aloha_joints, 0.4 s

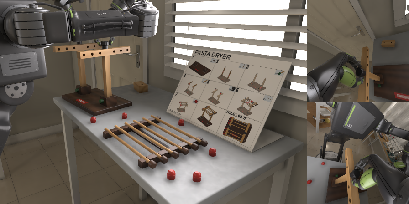R joints 92 29 -70 88 129 -102 -72, 394 -77 294, -1 1 -100, -79 61 1, 28, tips 14 25 125, 24 68 126, 6 67 125, -10 41 66, -22 39 59. L joints 122 41 -98 125 81 -95 102, 423 150 295, -1 0 -100, -93 -37 1, 28, tips 15 -24 125, 24 -67 126, 6 -67 126, -10 -40 66, -22 -40 59. Torso joints 469. Base. Camera -296 -926 401, 72 61 -33, 65 -76 0
[2.125, 0.717, -1.718, 2.179, 1.412, -1.664, 1.781, 0.29, 0.015, -0.024, 0.125, 0.024, -0.067, 0.126, 0.006, -0.067, 0.126, -0.010, -0.040, 0.066, -0.022, -0.040, 0.059, 1.608, 0.501, -1.223, 1.530, 2.253, -1.786, -1.252, 0.29, 0.014, 0.025, 0.125, 0.024, 0.068, 0.126, 0.006, 0.067, 0.125, -0.010, 0.041, 0.066, -0.022, 0.039, 0.059, 0.469, 0.000, 0.000, 0.000]

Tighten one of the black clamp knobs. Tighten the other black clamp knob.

[2.091, 0.869, -1.685, 2.225, 1.384, -1.438, 1.342, 0.10, 0.018, -0.056, 0.112, 0.022, -0.052, 0.120, 0.005, -0.055, 0.119, -0.010, -0.040, 0.063, -0.021, -0.040, 0.057, 1.622, 0.642, -1.244, 1.694, 2.189, -1.535, -0.908, 0.10, 0.018, 0.056, 0.113, 0.022, 0.054, 0.121, 0.006, 0.055, 0.120, -0.010, 0.041, 0.063, -0.021, 0.039, 0.056, 0.471, 0.000, 0.000, 0.000]
